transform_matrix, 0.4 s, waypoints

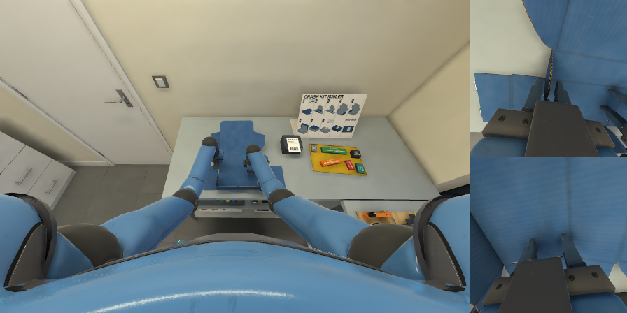R 547 -93 15, 0 0 -100, 100 2 0, 50. L 591 109 59, 13 -8 -99, -2 -100 8, 28. Base. Head 0 58. Camera 96 0 907, 53 0 -85, 0 -100 0
right matrix: -0.023 1.000 -0.001 0.547 1.000 0.023 0.002 -0.093 0.002 -0.001 -1.000 0.015; gripper: 0.050
left matrix: 0.991 -0.017 0.131 0.591 -0.006 -0.997 -0.079 0.109 0.132 0.078 -0.988 0.059; gripper: 0.028
base: 0.000 0.000 0.000
head: 0.000 1.013

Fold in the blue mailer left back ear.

right matrix: -0.019 1.000 -0.011 0.545 1.000 0.019 0.005 -0.093 0.005 -0.011 -1.000 0.006
left matrix: 0.999 0.015 -0.042 0.599 0.015 -1.000 -0.005 0.109 -0.042 0.005 -0.999 0.051; gripper: 0.031
